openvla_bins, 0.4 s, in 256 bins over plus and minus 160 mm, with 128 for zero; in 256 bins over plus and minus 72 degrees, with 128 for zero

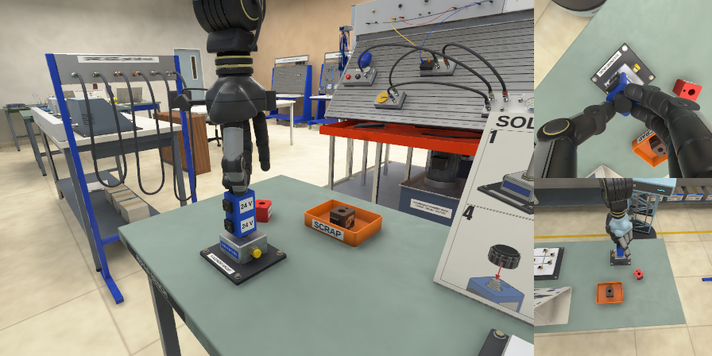R -45 2 524, 4 94 33, 11 -33 94, 19, tips 0 -22 175, 30 10 177, 0 20 177, -30 100 174. Camera 1135, -4 -94 -33

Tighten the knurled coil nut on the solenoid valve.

126 129 125 130 177 145 7 128 128 128 128 128 128 128 128 128 128 128 128
